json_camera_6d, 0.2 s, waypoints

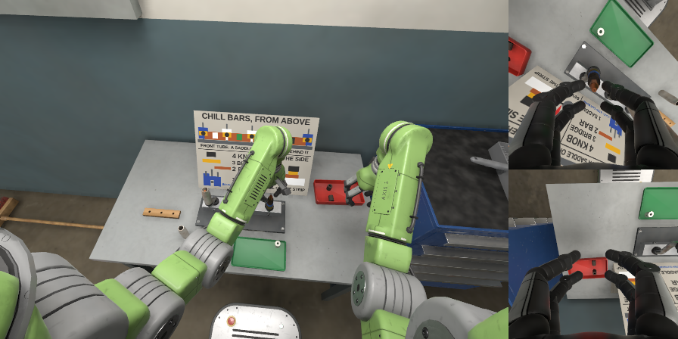R 319 86 703, 0 57 82, -100 -7 4, 35, tips 18 -26 146, 18 26 146, -18 26 146, -18 -25 146. L 46 77 782, 0 57 82, -86 42 -30, 23, tips 18 20 147, 18 -20 147, -18 -20 146, -18 20 146. Base. Head 5 55. Camera 1667, 0 -57 -82
{"right": {"position": [0.319, 0.086, 0.703], "rotation": [-0.078, 0.818, -0.570, -0.997, -0.065, 0.043], "gripper": 0.035, "thumb": [0.018, -0.026, 0.146], "index": [0.018, 0.026, 0.146], "middle": [-0.018, 0.026, 0.146], "ring": [-0.018, -0.025, 0.146]}, "left": {"position": [0.046, 0.077, 0.782], "rotation": [0.515, 0.701, -0.492, -0.857, 0.422, -0.296], "gripper": 0.023, "thumb": [0.018, 0.020, 0.147], "index": [0.018, -0.020, 0.147], "middle": [-0.018, -0.020, 0.146], "ring": [-0.018, 0.020, 0.146]}, "base": [0.000, 0.000, 0.000], "head": [0.086, 0.959]}

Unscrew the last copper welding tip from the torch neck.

{"right": {"position": [0.319, 0.086, 0.703], "rotation": [-0.078, 0.818, -0.570, -0.997, -0.065, 0.042], "gripper": 0.036, "thumb": [0.018, -0.026, 0.146], "index": [0.018, 0.026, 0.146], "middle": [-0.018, 0.026, 0.146], "ring": [-0.018, -0.025, 0.146]}, "left": {"position": [0.048, 0.076, 0.783], "rotation": [0.367, 0.761, -0.535, -0.930, 0.299, -0.212], "gripper": 0.023, "thumb": [0.018, 0.020, 0.147], "index": [0.018, -0.020, 0.147], "middle": [-0.018, -0.020, 0.146], "ring": [-0.018, 0.019, 0.146]}, "base": [0.000, 0.000, 0.000], "head": [0.087, 0.959]}
